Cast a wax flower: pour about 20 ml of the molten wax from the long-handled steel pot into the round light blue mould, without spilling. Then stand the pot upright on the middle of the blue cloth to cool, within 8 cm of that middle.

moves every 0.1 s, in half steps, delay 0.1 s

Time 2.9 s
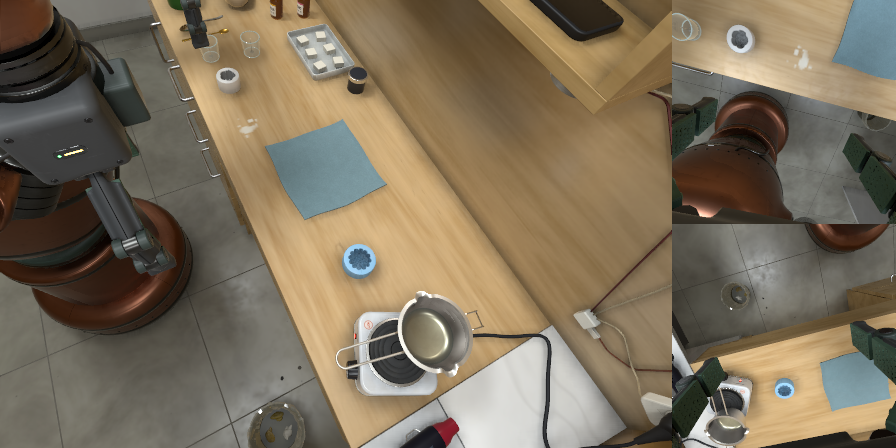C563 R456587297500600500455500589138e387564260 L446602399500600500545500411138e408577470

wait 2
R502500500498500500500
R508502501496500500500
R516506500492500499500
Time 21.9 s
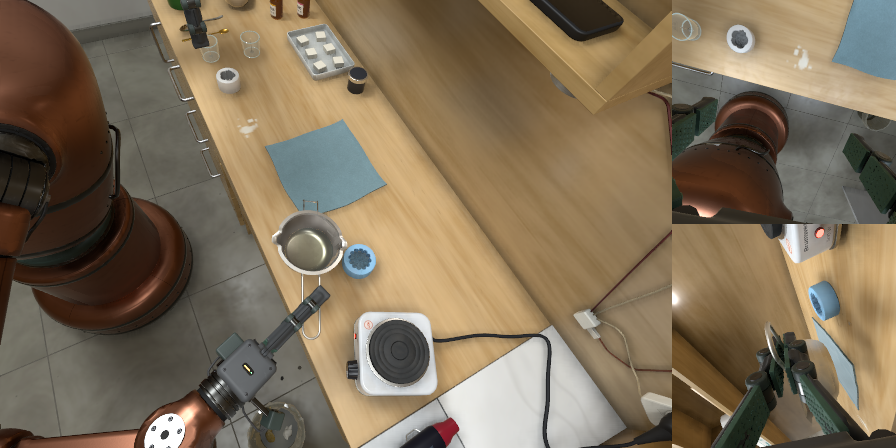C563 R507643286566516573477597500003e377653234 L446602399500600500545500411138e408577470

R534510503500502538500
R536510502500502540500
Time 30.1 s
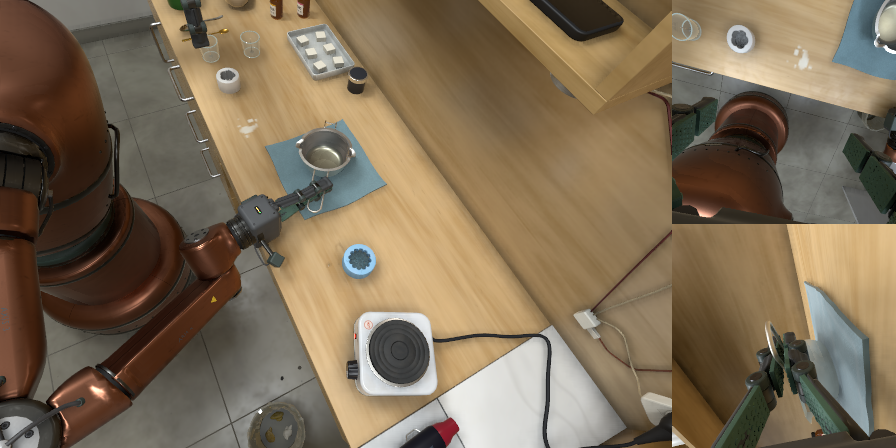C563 R509656349580503559498600498003e413635237 L446602399500600500545500411138e408577470

R500498500
hold
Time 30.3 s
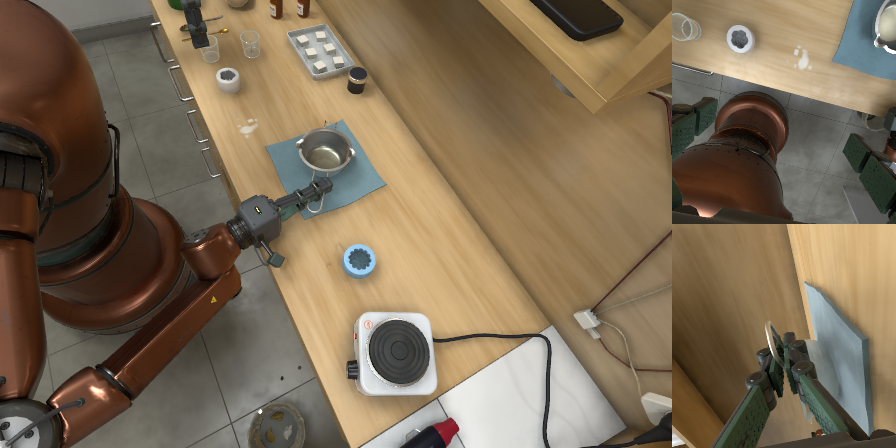C563 R509656349580503559498600498003e413635237 L446602399500600500545500411138e408577470

hold
R500498500500500500534
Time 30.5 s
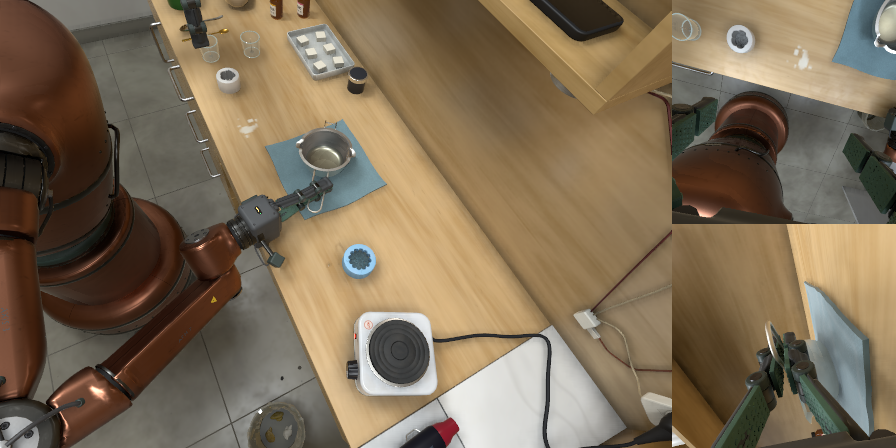C563 R509656349580503560498600498003e413635237 L446602399500600500545500411138e408577470

hold
hold
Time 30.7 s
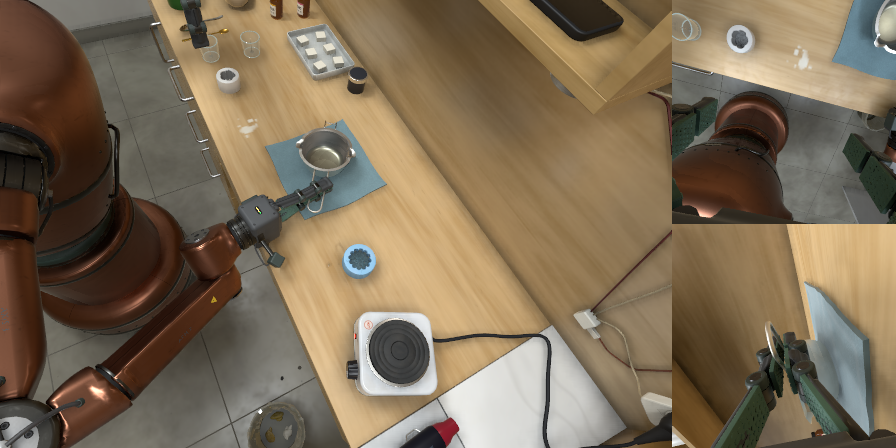C563 R509656349580503560498600498007e413635237 L446602399500600500545500411138e408577470

hold
hold
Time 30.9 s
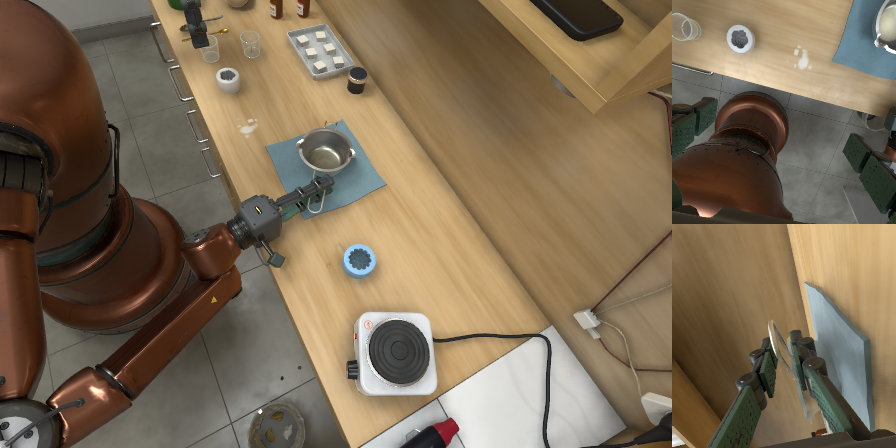C563 R509656349580503560498600498023e413635237 L446602399500600500545500411138e408576470

hold
hold
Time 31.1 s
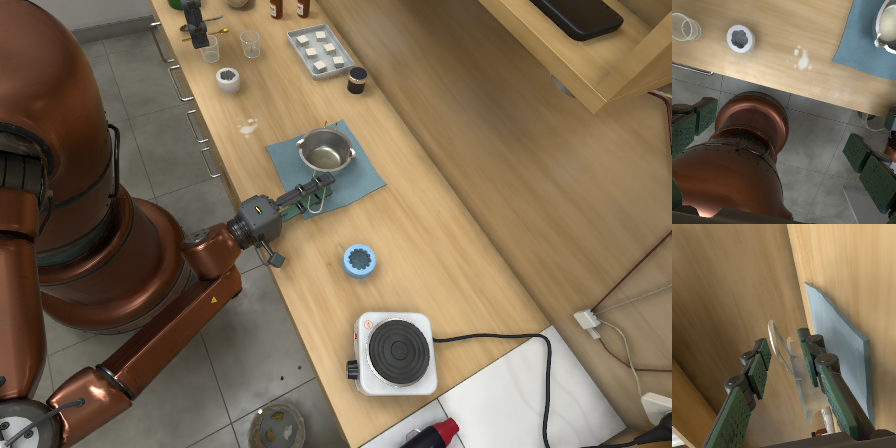C563 R509656349580503560498600498040e413635237 L446602399500600500545500411138e408577470

hold
R494500497
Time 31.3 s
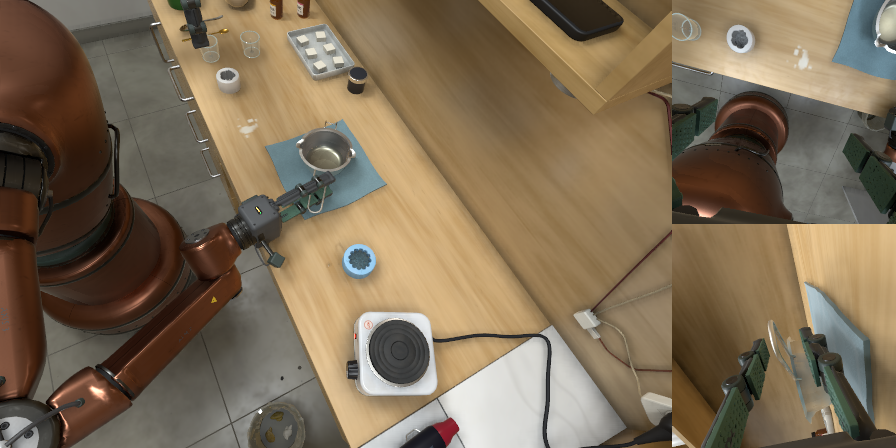C563 R509656349580503560498600498040e413635237 L446602399500600500545500411138e408577470

R489498493
R475498485
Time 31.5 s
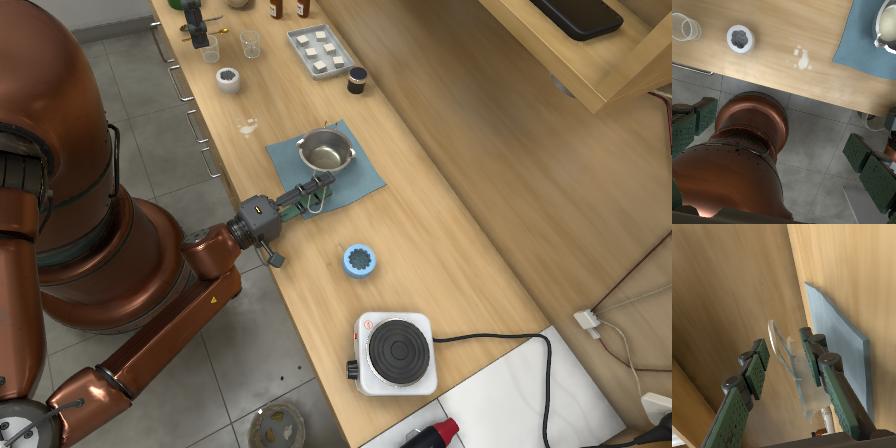C563 R509656349580503560498600498040e413635237 L446602399500600500545500411138e408577470

R462496474
R448496463
